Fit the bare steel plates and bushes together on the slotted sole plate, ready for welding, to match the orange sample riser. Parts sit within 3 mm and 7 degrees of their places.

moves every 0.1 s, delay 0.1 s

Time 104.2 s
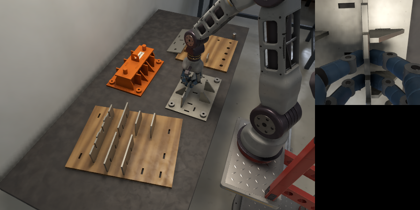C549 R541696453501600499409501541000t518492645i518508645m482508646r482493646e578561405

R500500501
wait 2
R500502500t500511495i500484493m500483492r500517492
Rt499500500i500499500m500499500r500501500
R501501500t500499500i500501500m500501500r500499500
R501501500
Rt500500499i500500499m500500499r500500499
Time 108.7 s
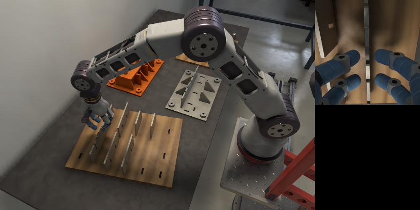C549 R444687385500600500402500520018t518483647i518517647m482517647r482483646e529583379

R500517500500499500500
R500512499
R501507499
hold
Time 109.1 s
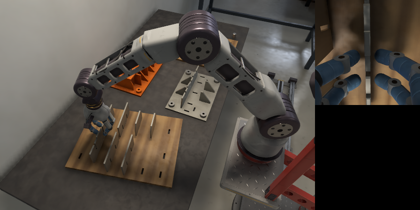C549 R444694385500600500402500519018t518483647i518517647m482517647r482483646e527585379

hold
hold
R500501500t500502500i500498500m500497500r500501501
Rt500505500i500495500m500494500r500504501
Rt500505500i500495500r500505500
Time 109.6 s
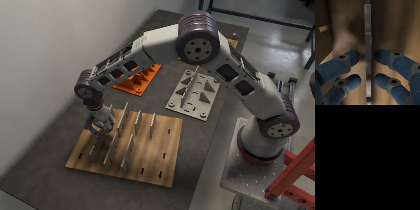C549 R445695385500600500402500519016t518485647i518516647m482516647r482483647e527585379

Rt500505500i500494500m500494500r500506500
Rt500505500i500494500m500494500r500506500
Rt500505500i500494500m500494500r500506500
Rt500501500i500497500m500500499r500506500
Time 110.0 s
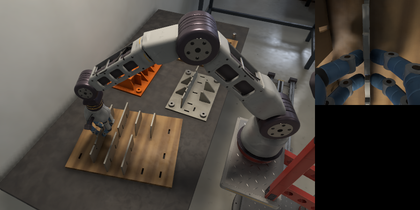C549 R445695385500600500402500519004t518490647i518510647m482510647r482490647e526586379

Rt500505497i500492496m500491496r500508496
R500501500t500514493i500479489m500478489r500519490
Rt500522488i500468480m500468481r500530481
Rt500523487i500467479m500466479r500532479
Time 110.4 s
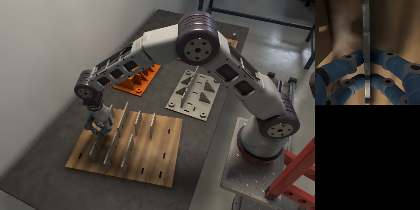C549 R444695385500600500402500519000t518492646i518508646m482508647r482492647e526586379

hold
R500498499
R500496499
R500489500
R501479501
R504465503
R510454506500501500500
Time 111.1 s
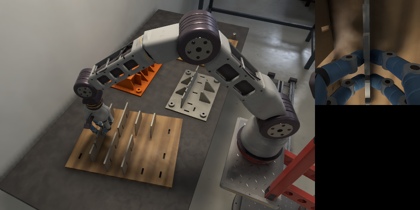C549 R445692385500600500402500519000t518493646i518508646m482508647r482492646e528584379

R520453513500502500500
R531461519500502500500
R542473525500503499500
R549481527
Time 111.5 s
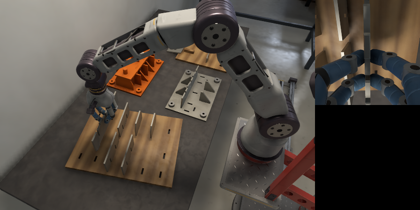C549 R452676389500600500402500521000t518493646i518508646m482508647r482492646e538575380

R552489530500503499500
R552493530500503500500
R550495529500503500500
R551495527501503500500
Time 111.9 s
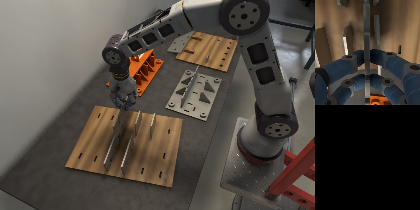C549 R472672401500600500403500525000t518493646i518508646m482508647r482492646e554565384

R551496528501503499500
R551496529500503499500
R551495531500503499500
R552494531500503499500
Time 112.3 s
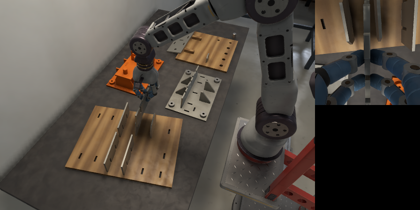C549 R492671412500600500404500528000t518493646i518508646m482508647r482492646e569559385

R553494531500503499500
R553496531500503499500
R553496530501503500500
R552496530501503500500
